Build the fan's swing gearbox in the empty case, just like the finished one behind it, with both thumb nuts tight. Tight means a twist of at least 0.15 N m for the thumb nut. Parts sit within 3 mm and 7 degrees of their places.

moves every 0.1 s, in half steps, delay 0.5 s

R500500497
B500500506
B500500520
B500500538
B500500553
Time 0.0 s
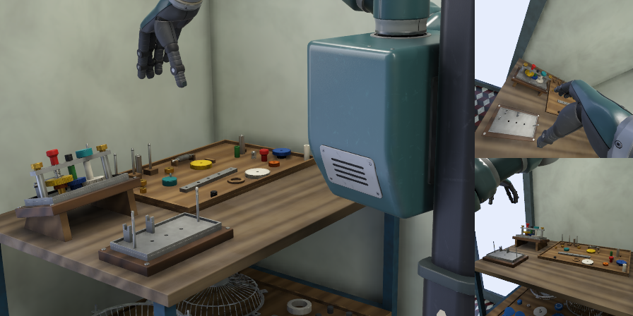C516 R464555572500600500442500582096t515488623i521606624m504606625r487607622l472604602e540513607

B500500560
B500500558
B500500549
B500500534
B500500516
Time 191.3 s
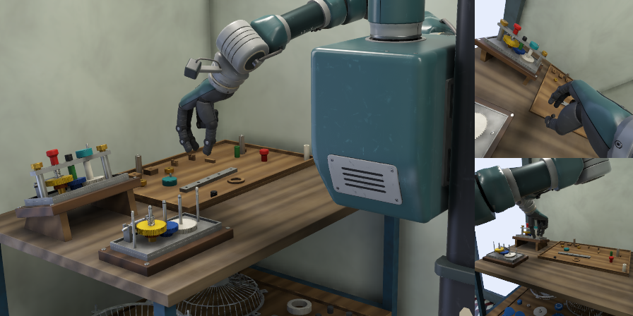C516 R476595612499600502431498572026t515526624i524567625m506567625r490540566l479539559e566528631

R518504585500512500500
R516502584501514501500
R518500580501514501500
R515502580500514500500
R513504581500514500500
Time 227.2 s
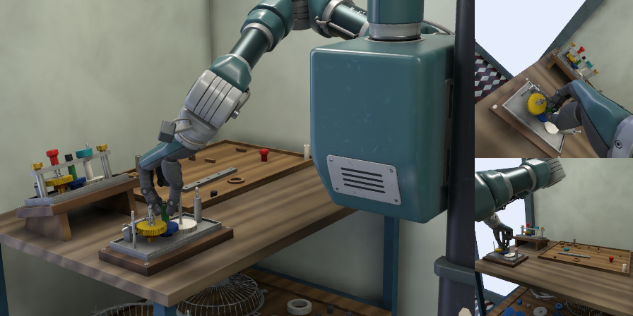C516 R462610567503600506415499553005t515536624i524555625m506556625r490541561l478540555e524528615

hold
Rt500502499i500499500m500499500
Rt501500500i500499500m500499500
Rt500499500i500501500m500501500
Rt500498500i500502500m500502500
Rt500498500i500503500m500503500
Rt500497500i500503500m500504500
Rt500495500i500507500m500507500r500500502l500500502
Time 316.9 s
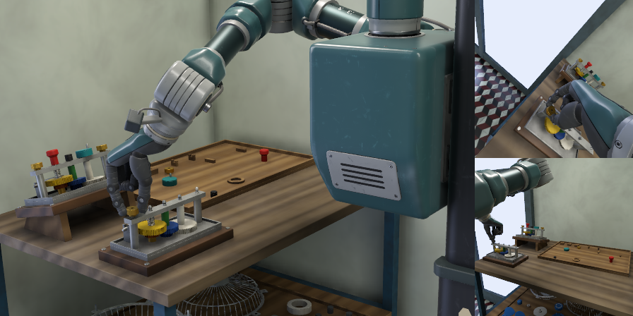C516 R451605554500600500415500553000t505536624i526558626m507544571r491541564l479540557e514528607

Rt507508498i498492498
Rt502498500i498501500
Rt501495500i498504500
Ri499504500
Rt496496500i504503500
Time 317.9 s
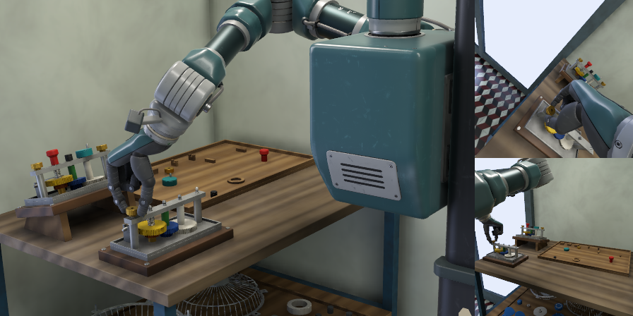C516 R451605554500600500415500553013t517527624i515566626m507544572r491541564l479540557e514528607

Rt507510499i494490498
Rt508506500i495493499
hold
Rt508504499i496495498
Rt508504499i495495498
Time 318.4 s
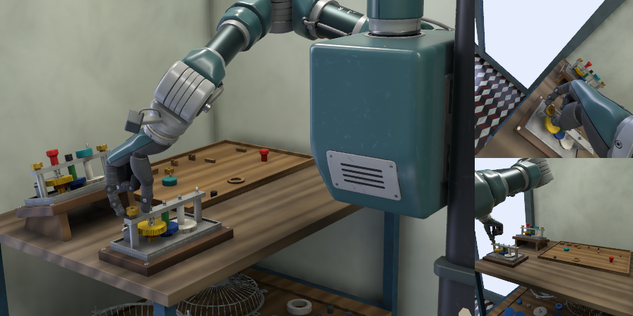C516 R451605554500600500415500553003t501534624i530559625m507544572r491540565l479541557e514528607

Rt509504498i494495497
Rt510505498i494494497
Rt510506498i494494497
Rt509507498i495493498
hold
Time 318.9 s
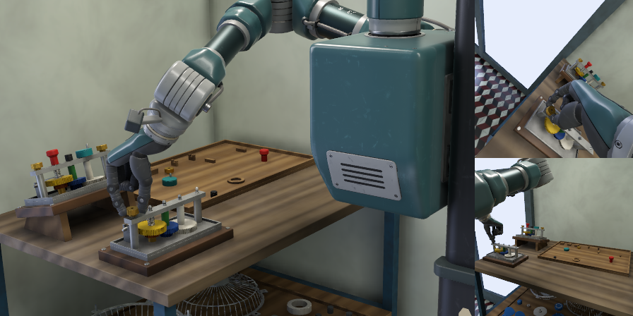C516 R451605554500600500415500552001t505535624i526558626m507544572r491540565l479541557e514528607

Rt503499500i497500500
Rt502496500i499503500
Rt501494499i499504499
Rt498496499i502503499
Rt491499500i507501500
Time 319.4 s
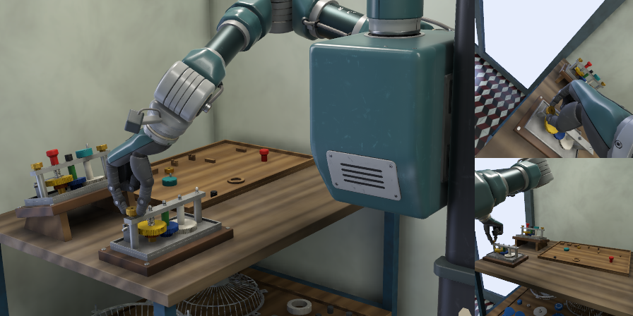C516 R451605554500600500415500553007t515532624i517562626m507544572r491540565l479541557e514528607

Rt486503500i512497500
Rt486507500i513494500
Rt492508500i508493500
Rt500509500i501492499
Rt506509499i496490498
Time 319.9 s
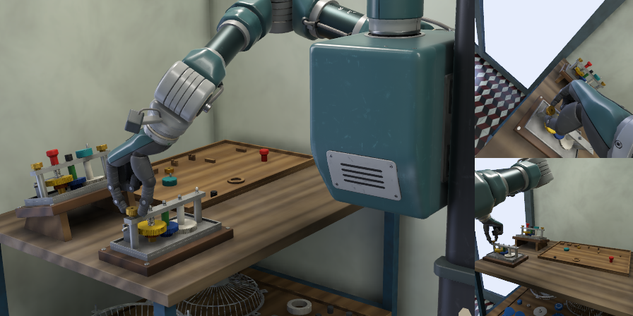C516 R451605554500600500415500553014t516527623i516566625m507544572r491540565l479541557e514528607

Rt507509499i494491498
Rt507504500i496494499
Ri496495498
Rt508503499i495495497
Rt509504498i494495497
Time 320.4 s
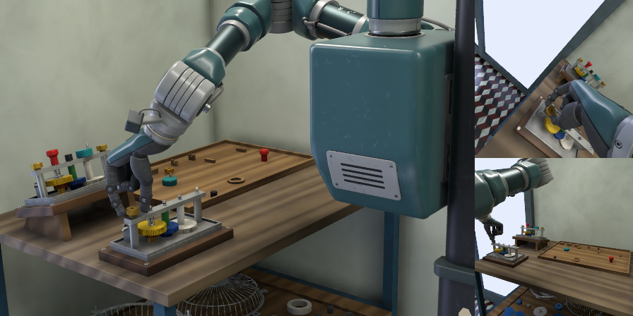C516 R451605554500600500415500553000t502536624i529558625m507544572r491540565l479541557e514528607

Rt510504498i494495497
Rt510505498i495494498
Rt509506498i495493498
Rt508507498
hold
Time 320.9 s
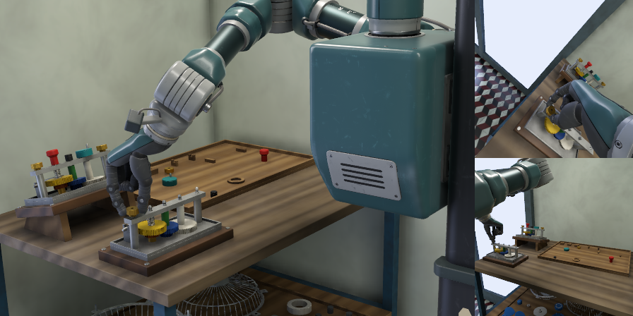C516 R451605554500600500415500552002t506535624i525559626m507544572r491540565l479541557e514528607

Rt503497500i498501500
Rt502495500i499504500
Rt500495500
Rt494497500i505502500
Rt488501500i511499500
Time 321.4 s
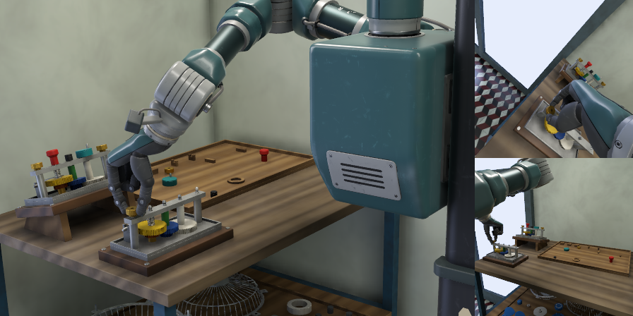C516 R451605554500600500415500553007t515532624i516562626m507544572r491540565l479541557e514528607

Rt485505500i514495500
Rt489508499i510493499
Rt496508500i503492499
Rt504509499i497491498
Rt507509499i494491498
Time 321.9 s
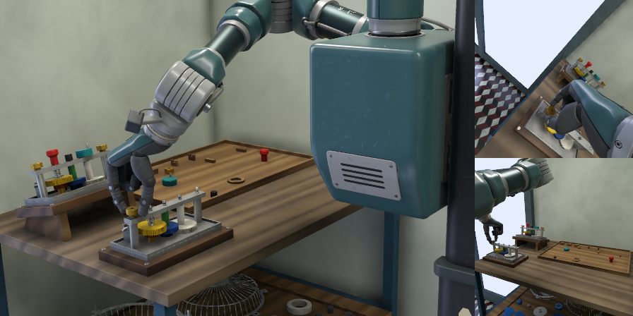C516 R451605554500600500415500553014t514527624i518566626m507544572r491540565l479541557e514528607

Rt508505499i496494498
Ri496495498
Rt508503500i496495498
Rt508504499i495495498
Rt509504499i494495498
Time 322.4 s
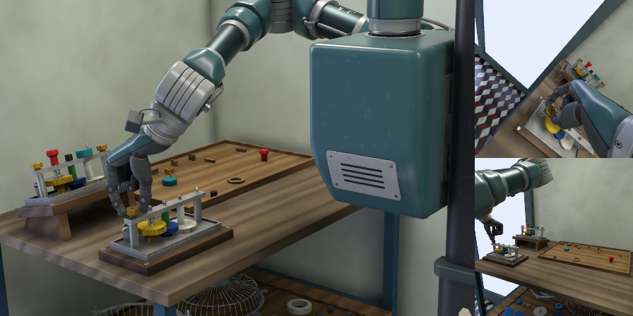C516 R451605554500600500415500553000t503536624i528557625m507544572r491540565l479541557e514528607

Rt509505498i494494497
Rt510506498i495493497
Rt509507497i496492497
hold
Rt504499500i498501500
